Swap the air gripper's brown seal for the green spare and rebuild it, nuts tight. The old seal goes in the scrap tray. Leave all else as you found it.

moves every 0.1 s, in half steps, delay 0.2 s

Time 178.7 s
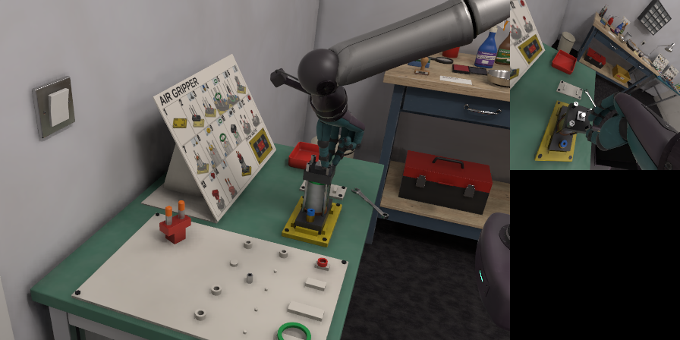C527 R546611469499600501573500568014t515532625i524561625m507561626r490540566l479539559e608522441

Rt500506500i500495500m500494500
R502504500
Rt500506500i500495500m500494500
Rt500506500i500494500m500494500
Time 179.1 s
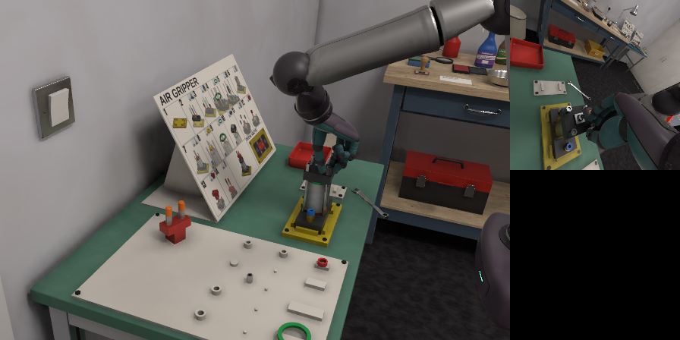C527 R546613469501600500590499544007t515536625i524558626m507558626r490540566l479539559e602525443

Rt500503499i500498500m500497499
Rt501507497i499497498m499496497r500500498l500500499
Rt502512495i498496497m499494496r500500497l501500497
hold
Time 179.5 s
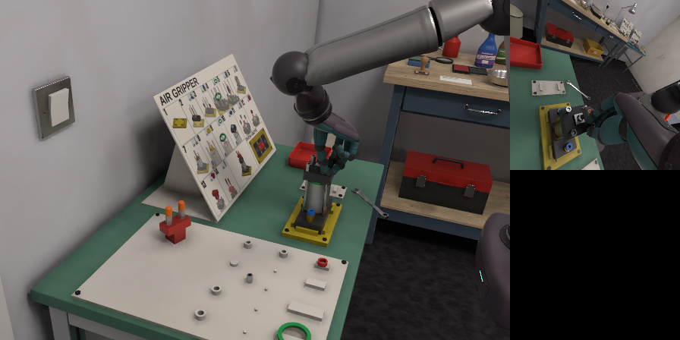C527 R546613469501600500590500543004t515538625i524556626m507556626r490540566l478539559e602526443

R502498500500490500500r500500497e505498505
R504498501500450500500t501510497i499495499r500500497l501501498e529484498
R504498501500408502500t500510497l501500498
R504496501500374502500r500500497l500500498
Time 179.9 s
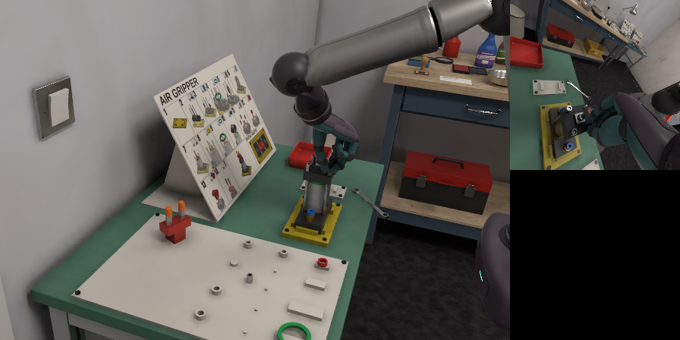C527 R546613469501600500587500550001t516540624i523556625m506555625r490540562l479539556e603525443

R504496502500360500500i499495498r500500497l500500498
R504498502502356500500
R504498502502358500500t499510496r500501497l500501498
R504498501502366500500
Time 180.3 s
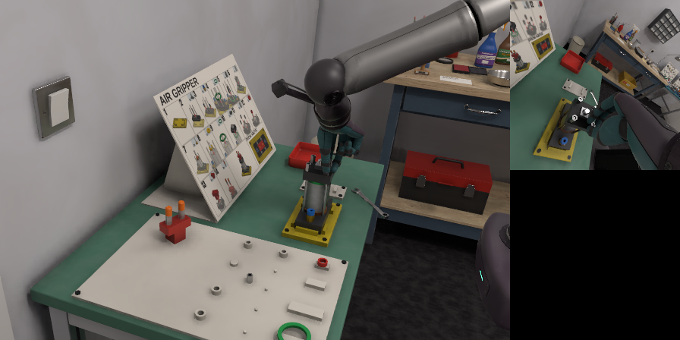C527 R546613469500600499533501594001t517539624i523556625m506553625r490540559l479540553e617519439

R504500499502378500500t495511496
R502498500502396500500r499501499l500501499
R502498500502410500500
R500498500500424502500
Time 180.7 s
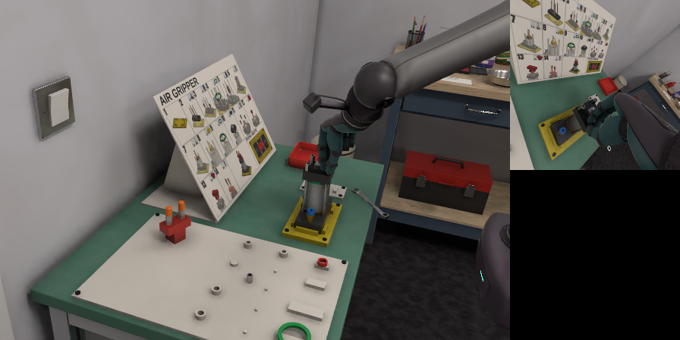C527 R547613469501600500465501594000t517539624i524556625m506552624r490541557l479541552e634515434

R500498500500432502500r500502499l500501499
R500498500500440502500
R500498502500442502500
R500498502500444500500
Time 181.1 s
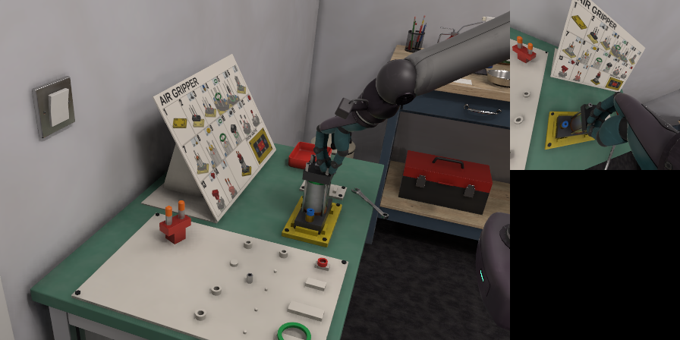C527 R547613469501600500432501573000t517539624i524556625m506552624r490543556l478542551e640515431

R500500502500444500500t496509497
R500498502502444500500
R500498502502444502500
R500498502500444502500
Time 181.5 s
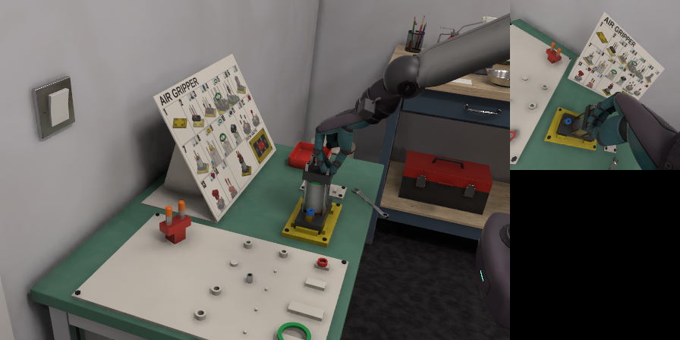C527 R547613469501600500413501549000t516539624i524556625m506551624r490543556l478542551e642515430

R498498502500444502500
R498498502500444502500
R498498502500442502500t495510496i499496499m500497499
R498498500500442502500
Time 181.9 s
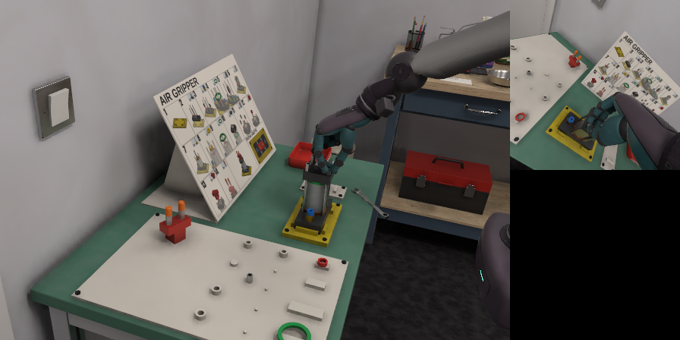C527 R547613469501600500402501521000t516539624i524556625m506552624r490543556l478542551e640515431

R498498500500438502500
R498498500500432502500
R500498500500422500500
R500500500498408500500
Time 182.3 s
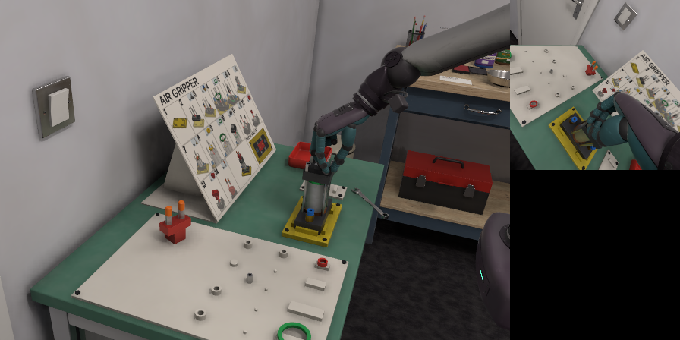C527 R547613469501600500401501488000t515539624i523556625m506551624r490543556l478542551e636515435

R500500500498394500500
R500500500498378500500e434526588
R500500500498364500500
R500498500498356500500
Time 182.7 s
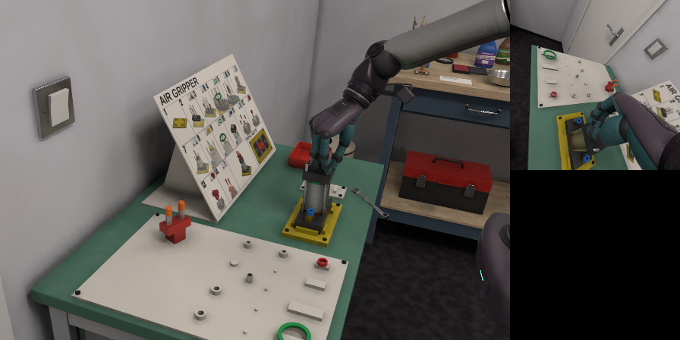C527 R546613469501600501421501438000t515538624i523555625m506551624r490543556l478542551e628517445

R500498500498362500500t497508497i500498499m500498498
R502500500498400500500t499502500i500499500m500499500
R502500498t500498500i500501500m500501500
Rt500496500i500503500m500503500
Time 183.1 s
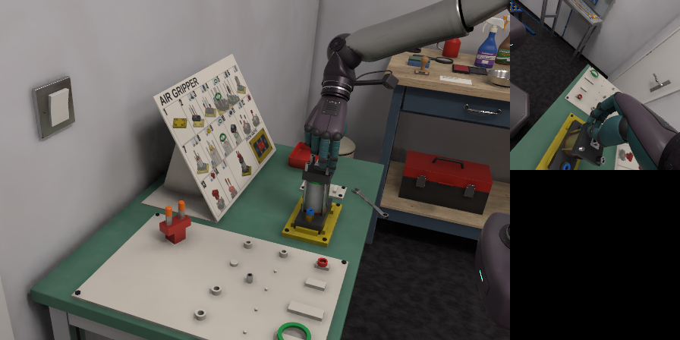C527 R546613470499600500482500402001t515538625i524555625m506552624r490543556l478542551e617523458

R502500498500490498500t500495500i500505500m500507500
Rt500495500i500506500m500509501r500499502l500499501
Rt500497500i500504500r500498506l501498505
Ri500501500r500498504l500498504
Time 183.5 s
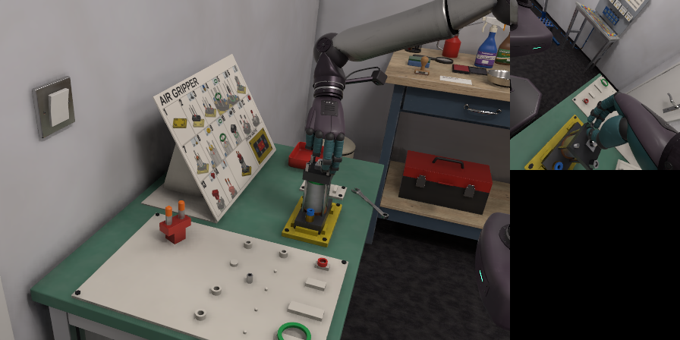C527 R546613469500600500492500400011t515533625i524560625m506558624r490543556l478542551e615524460

Rr500499507l501498506
Rr500499505
Rt499498500l501499504
Rr500500502
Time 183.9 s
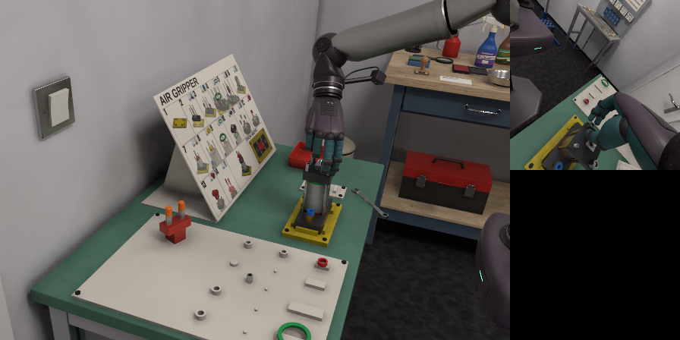C527 R546613469500600500493500400014t516532624i524561625m506561625r490541564l479539557e615525460

Rr500500501
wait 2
R504488501500518500500t498499500
R504478501500542500500t498500500
R506472499500578500500t499500500
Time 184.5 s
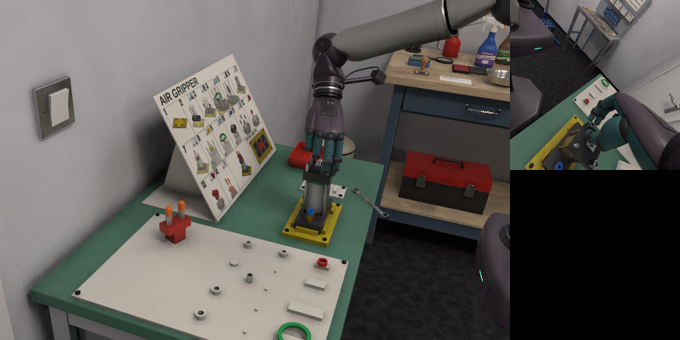C527 R546613469500600500491500400015t515531624i524561625m506561625r490540566l479539559e615524460

R506474499500608500500t501501500
R504480499500628502500
R504488501500638502500
R504494501500640502500
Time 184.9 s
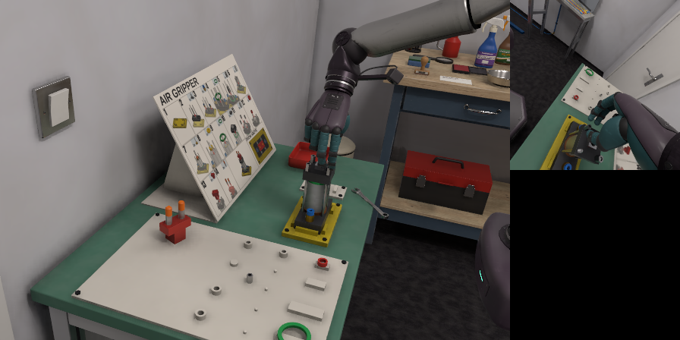C527 R546609469501600500444501417015t515532624i524561625m506561625r490540566l479539559e625519450

R504498501500636502500
R504498501502622502500
R504498499502606502500
R502498498502594502500
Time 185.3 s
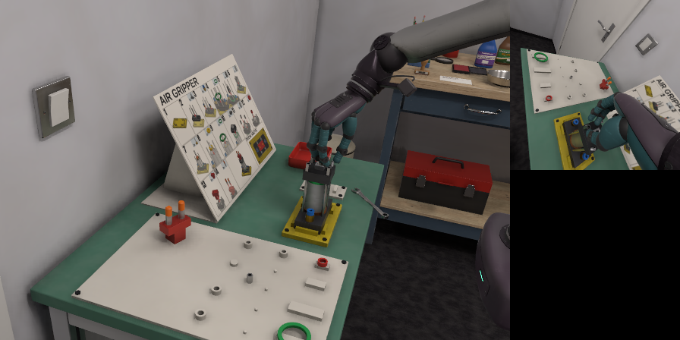C527 R547609469501600500403501477015t515532624i524561625m506561625r490540566l479539559e637515436

R500498498502582502500
R498496498502574502500
R498496498502568502500
R498496498500566502500
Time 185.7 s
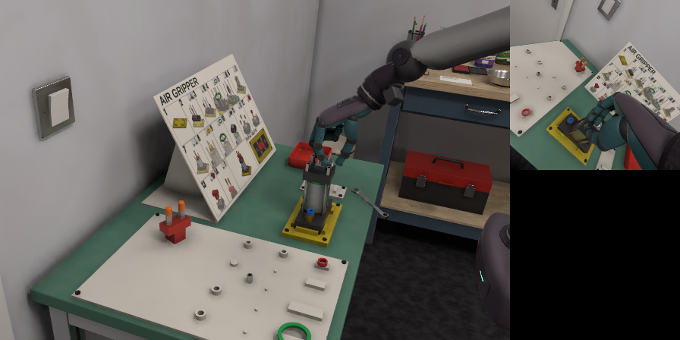C527 R547609469501600500403501525015t515532624i524561625m506561625r490540566l479539559e643515429

R498496500500566502500
R500498500500568502500
R500498502502570502500
R500498502502576502500
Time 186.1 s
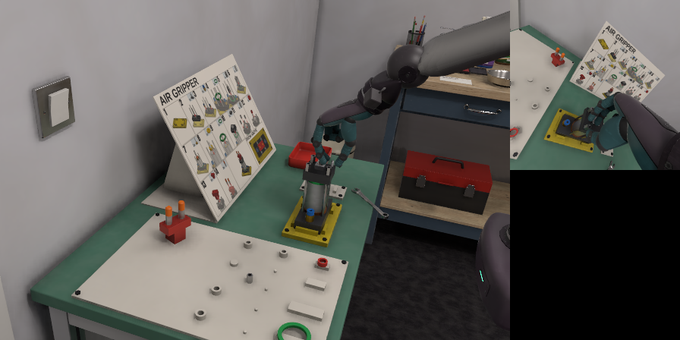C527 R547609468501600499419501558015t515532624i524561625m506561625r490540566l479539559e644515428

R498496504502592502500
R498496504502608502500
R498496504502622500500
R499496504504634501500
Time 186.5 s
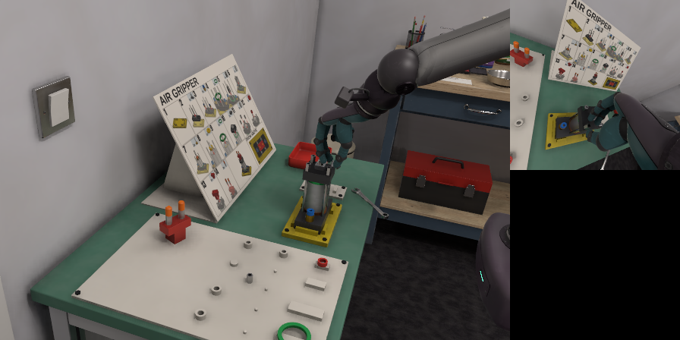C527 R547609468500600499454501589015t515532624i524561625m506561625r490540566l479539559e639515432

R500498502502640500500
R502502500502644498500
R502510500500646498500
R502518500501642496500e381546547
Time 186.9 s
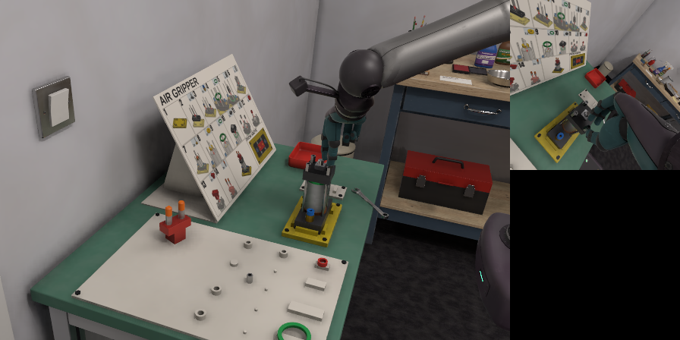C527 R546608469499600499526501597015t515532624i524561625m506561625r490540566l479539559e622518441

R502524500501626496500e400546544
R504526501500604498500
R504520499498568498500
Rt500505500i500495500m500496500
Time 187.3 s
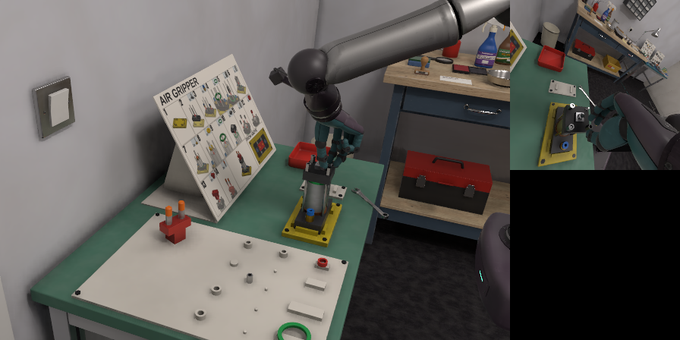C527 R546611469499600501582500557015t515532624i524561625m506561625r490540566l479539559e606524448

hold
Rt500505500i500495500m500496500
Rt500505500i500494500m500495500
Rt500499500i500494500
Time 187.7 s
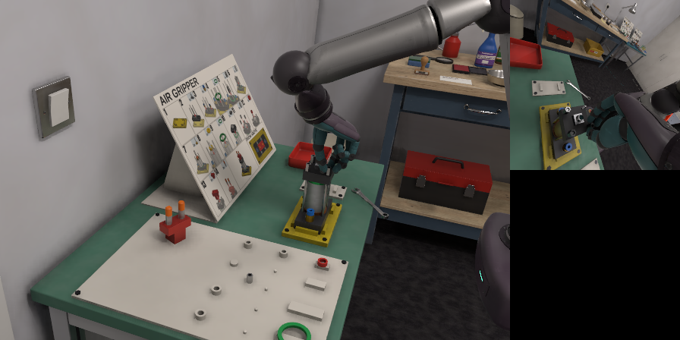C527 R546613469500600500590500543007t515536624i524557626m506558625r490540566l479539559e603526449

Rt500499500i500499500m500495500
Rt500502499i499499499m501497500
Rt500507498i498495498m500499499
Rt501512497i498493498m500498498r500500497l500501498
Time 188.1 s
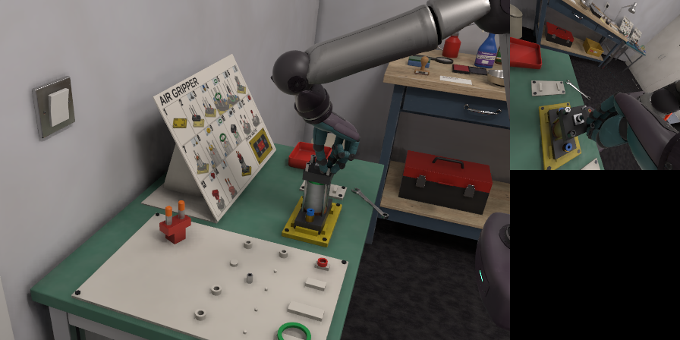C527 R546613469500600500590500543004t515536625i524555626m506553626r490540566l479539559e603526449

Rt501510498l501500497
R502498500500490500500m500497498r500500497
R504498501500450500500r500500497l501500498
R504498501500408502500r500500497l500500498
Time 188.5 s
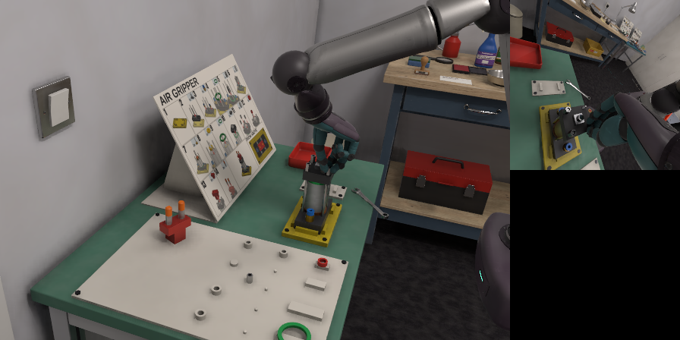C527 R546613469500600500590500544001t515538625i524554626m506554625r490540563l479539557e603526449

R504498501500374502500t501508497l500500498
R504498501502360500500r500500497l500500498
R504498501502354500500t501509497l500501498
R504498501502356500500t502511496i499494497m500496498r500501497l500501498
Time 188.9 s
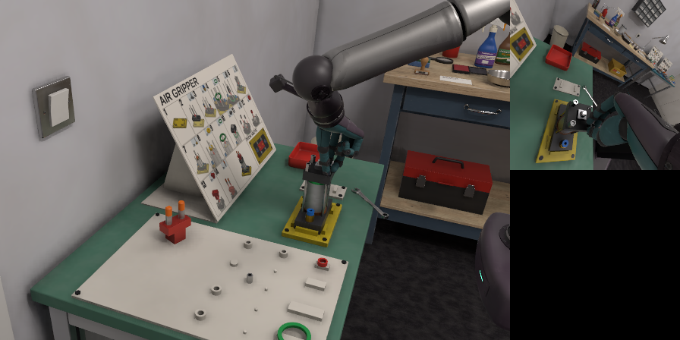C527 R546613469499600499551501586001t515538625i524554626m506554625r490540560l479539554e613521445

R504498501502366500500t502512496i499493497
R504498499502380500500l500501499
R502498500502396500500i498494498r499501499l500501499
R502498500502412500500
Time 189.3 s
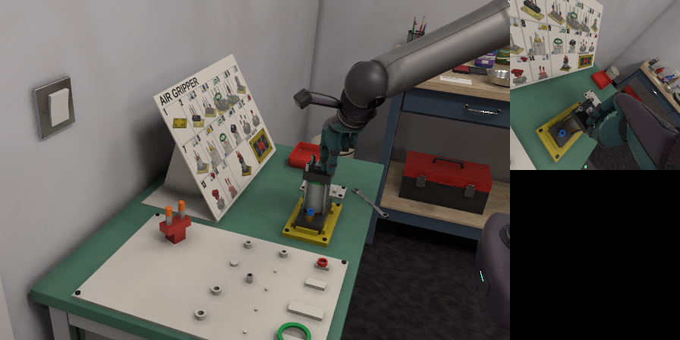C527 R547613469500600499479501598000t515538624i525553625m506553624r490541557l479540552e631516437

R502498500502424502500
R502498500502434502500r500501499l500501499
R502498500502440502500t502510497m499497499
R502498500500442500500t501508498i499494498m500499500r500501499
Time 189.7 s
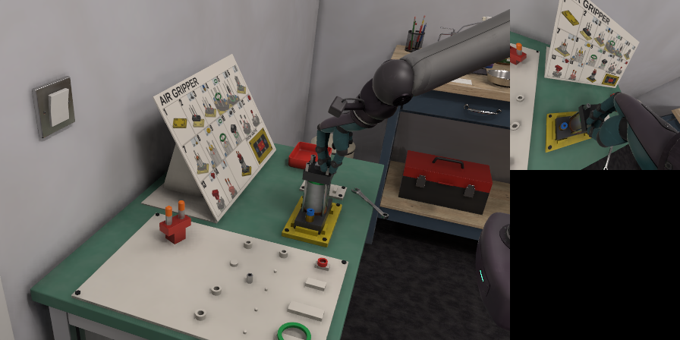C527 R547613469500600500438500579000t515538624i524554626m506553624r490542557l478541551e640515432

R502500502500444500500
R500500502500444500500
R500500502500444502500i498493497
R500500502500444502500t501509497i497492497m500499499
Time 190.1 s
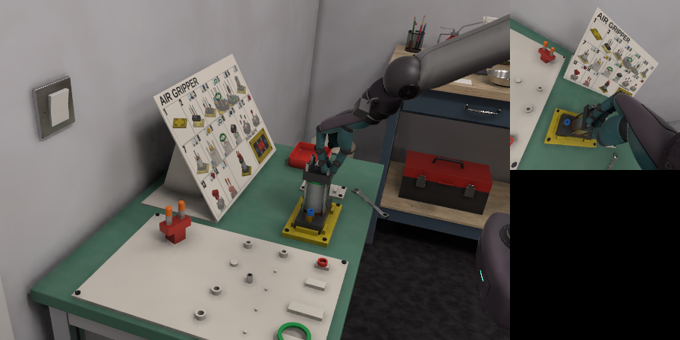C527 R547613469501600500417501556000t515539624i525554626m506553625r490542556l478542551e642515430

R500500502500444500500t502510496m500497498r500501500
R500498502502444500500t502511496m500496498
R500498502502442502500t502507498i498494498m500498499
R498498500500442502500t501508497i498493497
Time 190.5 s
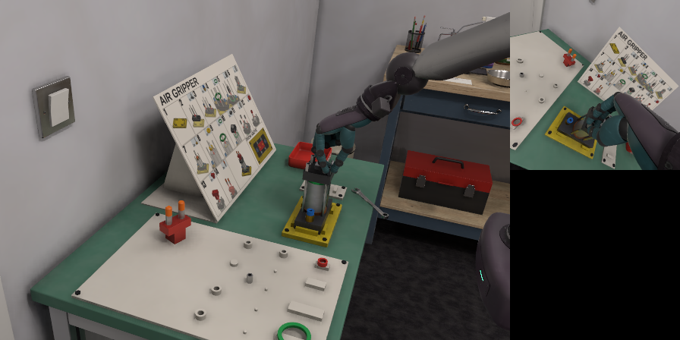C527 R547613469501600500404501529000t515539624i524554626m506553624r490543556l478542551e641515431

R498498500500442502500t501507498i498493498
R500498500500438502500
R500498500500432502500i499494498m500499500
R500498500500424502500e469506554
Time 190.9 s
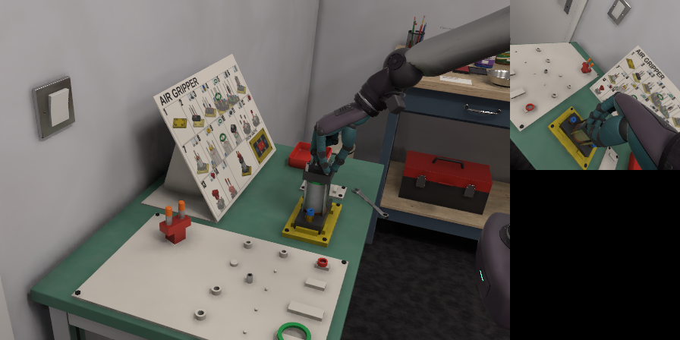C527 R547613469501600500400501497000t515538624i524553626m506553624r490543556l478542551e638515434

R500500500500410500500
R500498500500394500500
R500498500500378500500t502509497i498496498
R500498500498364500500t502511496
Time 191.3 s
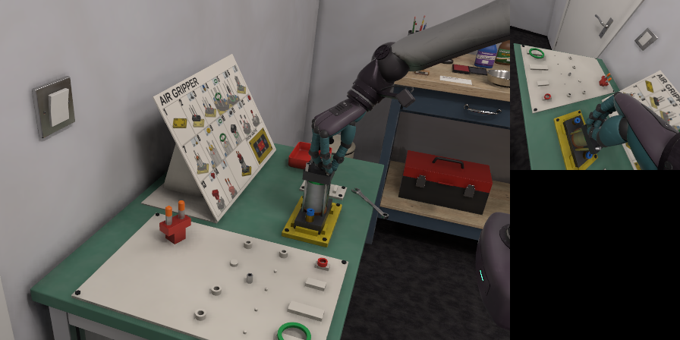C527 R547613469501600501412501452000t515538625i525552626m506553625r490543556l478542551e633516444

R500500500498356500500t503512496i498495498m500498499
R500500500498364500500t502509497i499496498m500499499
R500498500498402500500t500502500i500498500m500499500
R502498500t499498500i500501500m500502500
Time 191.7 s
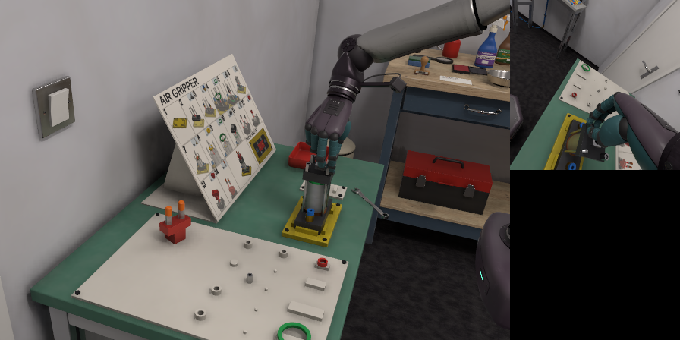C527 R546613469500600501468500405000t515538624i524553625m506553624r490543556l478542551e622522460

R502498500500476500500t499496500i500503500m500504500
Rt499495499i500506499m500506500
Rt500494500i500508500m500508501r500500503l500499501
R502500500t500498500i499506500m500507501r500498506l501498505
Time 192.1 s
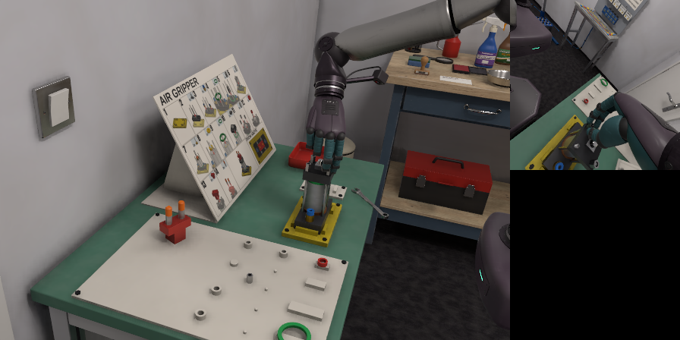C527 R546613469500600500492500400007t515534624i525556625m506556624r490543556l478542551e618525464

Ri499503500m500503501r500496505l500498504
Ri499500500r500498505l501498506
Rr500501503
Rr500501503l501500504
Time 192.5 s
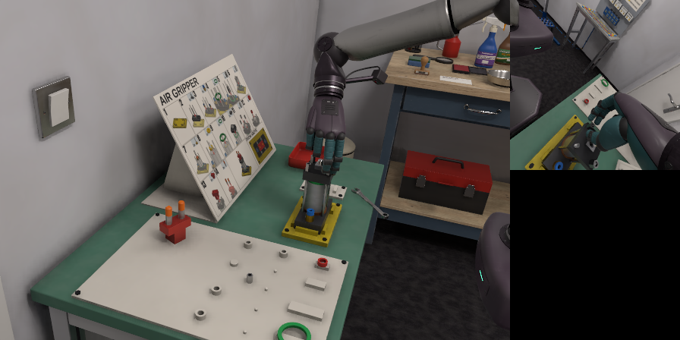C527 R546613469500600500492500400015t515532624i524562625m506562625r490540562l478539555e618525464

Rr500500502l500500502
hold
Rr500499501
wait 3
R502498498
hold
hold
R500490498500518500500
R500480498500540498500
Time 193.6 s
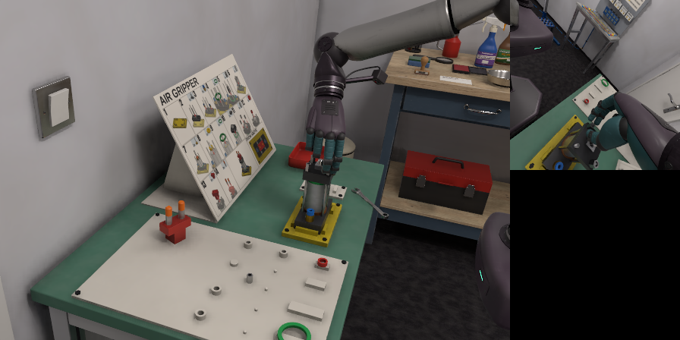C527 R546613469500600500492500400015t515532624i523562626m506562626r490540566l478539559e618525464

R502474498500576498500
R504474499500606500500
R504480499500628500500
R504488501500638502500
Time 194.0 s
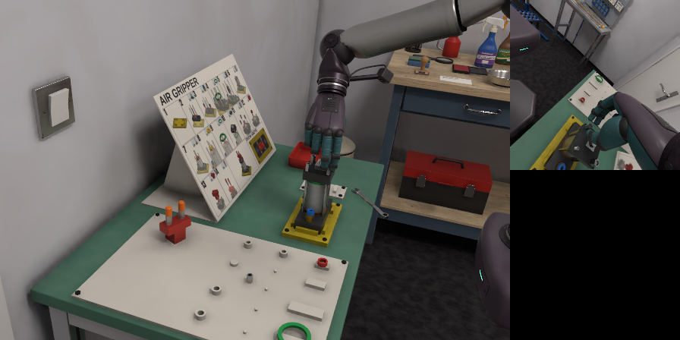C527 R546610469501600500467500406015t515532624i523562626m506562626r490540566l478539559e624521457

R504494501500640502500
R504498501502636502500
R504498501502622502500
R502498500502608502500
